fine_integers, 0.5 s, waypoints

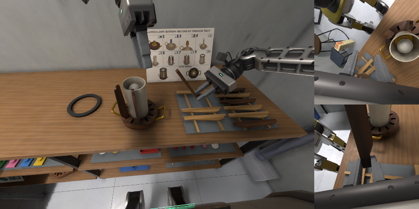R 421 -202 128, -19 77 -61, 97 26 2, 20. L 379 2 297, -40 -14 -90, 85 31 -43, 36. Base. Head -5 48. Camera 119 -7 427, 67 -6 -74, -9 -100 0
42096,-20156,12797,-14139,-18538,-7126,1979,37896,233,29714,-16227,-23276,5168,3626,0,0,0,-884,8361

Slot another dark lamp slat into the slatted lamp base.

42094,-20137,12846,-14298,-18355,-7094,0,37712,-2493,30293,-9201,-27235,7332,3626,4,-1,0,-881,8355
